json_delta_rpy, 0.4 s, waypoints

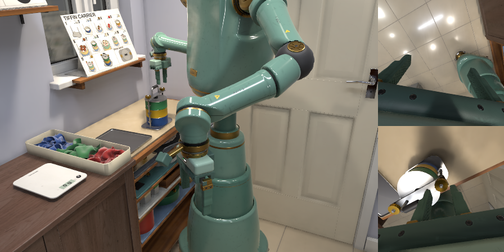R 108 -486 1010, 0 1 -100, -92 -40 0, 36. L 382 524 1009, 0 0 -100, 0 -100 0, 110. Base. Camera 660 1142 1489, -36 -84 -40, -91 41 -3

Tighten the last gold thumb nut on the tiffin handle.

{"right": {"position": {"x": 0.0, "y": -0.6, "z": -12.5}, "rotation": {"roll": -0.2, "pitch": 0.0, "yaw": 0.6}}, "left": {"position": {"x": 0.1, "y": -0.4, "z": -0.7}}, "base": {"forward": -0.1, "left": -0.1, "turn_left": 0.0}}
